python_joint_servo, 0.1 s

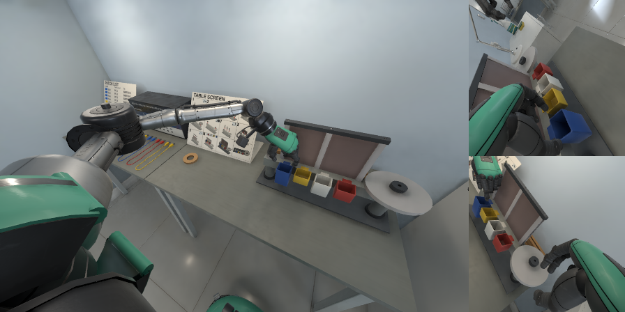R joints 82 82 -64 121 89 -53 5, 494 -242 283, 14 9 -99, 82 55 17, 35, tips 15 22 125, 24 72 126, 6 72 125, -10 40 66, -21 39 59. L joints 93 53 -91 94 112 -51 -63, 551 134 168, 25 -3 -97, -2 100 -3, 33, tips 15 -14 124, 15 -80 126, 6 -43 74, -10 -40 66, -21 -39 59. Torso joints 229. Base. Head 32 34. Camera 137 47 548, 62 44 -65, 53 -85 -8
right.servo_j([1.437, 1.439, -1.124, 2.110, 1.556, -0.921, 0.095])
right.gripper.move(0.035)
right.move_thumb(0.015, 0.022, 0.125)
right.move_index(0.024, 0.072, 0.126)
right.move_middle(0.006, 0.072, 0.125)
right.move_ring(-0.010, 0.040, 0.066)
right.move_little(-0.021, 0.039, 0.059)
left.servo_j([1.620, 0.927, -1.589, 1.641, 1.952, -0.885, -1.096])
left.gripper.move(0.033)
left.move_thumb(0.015, -0.014, 0.124)
left.move_index(0.015, -0.080, 0.126)
left.move_middle(0.006, -0.043, 0.074)
left.move_ring(-0.010, -0.040, 0.066)
left.move_little(-0.021, -0.039, 0.059)
torso.move(0.229)
base.move(0.000, 0.000, 0.000)
head.move(0.560, 0.595)

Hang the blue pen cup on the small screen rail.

right.servo_j([1.436, 1.443, -1.124, 2.115, 1.555, -0.920, 0.098])
right.gripper.move(0.042)
right.move_thumb(0.015, 0.017, 0.125)
right.move_index(0.024, 0.077, 0.126)
right.move_middle(0.006, 0.077, 0.125)
left.servo_j([1.624, 0.954, -1.593, 1.680, 1.933, -0.860, -1.057])
left.gripper.move(0.039)
left.move_thumb(0.015, -0.008, 0.124)
left.move_index(0.015, -0.085, 0.126)
left.move_little(-0.021, -0.040, 0.059)
